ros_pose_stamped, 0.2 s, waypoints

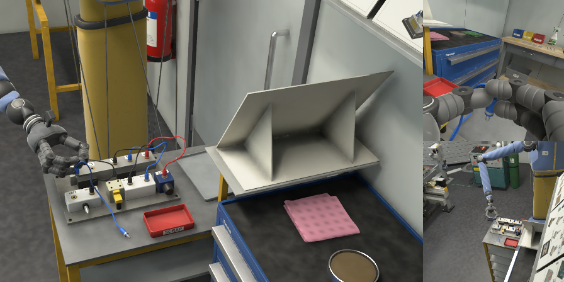R 810 -624 187, 96 19 -21, 22 -97 12, 0, tips 0 -12 160, 15 0 156, -15 11 162. Base. Camera 1937 -1088 1116, -63 52 -57, 60 80 6
pose: {position: {x: 0.8104, y: -0.6236, z: 0.1867}, orientation: {x: -0.769, y: -0.124, z: -0.627, w: 0.022}}
gripper: {position: 0.0000}
thumb: {thumb_x: 0.0000, thumb_y: -0.0120, thumb_z: 0.1603}
index: {index_x: 0.0152, index_y: -0.0003, index_z: 0.1562}
middle: {middle_x: -0.0152, middle_y: 0.0110, middle_z: 0.1617}
base: {forward: 0.0000, left: 0.0000, turn_left: 0.000}

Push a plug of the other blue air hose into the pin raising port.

pose: {position: {x: 0.7960, y: -0.6234, z: 0.1563}, orientation: {x: -0.747, y: -0.124, z: -0.652, w: 0.019}}
thumb: {thumb_x: 0.0000, thumb_y: 0.0066, thumb_z: 0.1463}
index: {index_x: 0.0152, index_y: -0.0066, index_z: 0.1523}
middle: {middle_x: -0.0152, middle_y: -0.0081, middle_z: 0.1506}
